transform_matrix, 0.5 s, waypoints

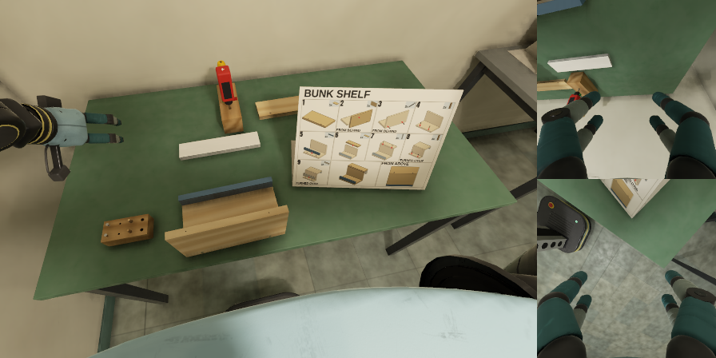R 239 -631 331, 0 0 -100, 55 -83 0, 101, tips 18 -59 131, 19 58 131, -19 59 131, -19 -59 131. L 537 271 285, 61 -9 -79, 15 99 0, 67, tips 19 41 132, 19 -42 131, -19 -41 131, -19 41 131. Base. Head -12 59. Camera 117 -15 670, 50 -11 -86, -21 -98 0
right matrix: 0.833 0.553 0.000 0.239 0.553 -0.833 0.001 -0.631 0.000 -0.001 -1.000 0.331; gripper: 0.101; thumb: 0.018 -0.059 0.131; index: 0.019 0.058 0.131; middle: -0.019 0.059 0.131; ring: -0.019 -0.059 0.131
left matrix: -0.778 0.145 0.611 0.537 0.113 0.989 -0.091 0.271 -0.618 -0.002 -0.786 0.285; gripper: 0.067; thumb: 0.019 0.041 0.132; index: 0.019 -0.042 0.131; middle: -0.019 -0.041 0.131; ring: -0.019 0.041 0.131
base: 0.000 0.000 0.000
head: -0.214 1.028

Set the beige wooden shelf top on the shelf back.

right matrix: 0.833 0.553 -0.001 0.239 0.553 -0.833 0.001 -0.631 0.000 -0.002 -1.000 0.331; thumb: 0.018 -0.058 0.131; middle: -0.019 0.058 0.131; ring: -0.019 -0.058 0.131
left matrix: -0.779 0.145 0.610 0.538 0.113 0.989 -0.092 0.271 -0.617 -0.002 -0.787 0.285; thumb: 0.019 0.042 0.132; middle: -0.019 -0.042 0.131; ring: -0.019 0.042 0.131
base: 0.012 -0.014 0.135
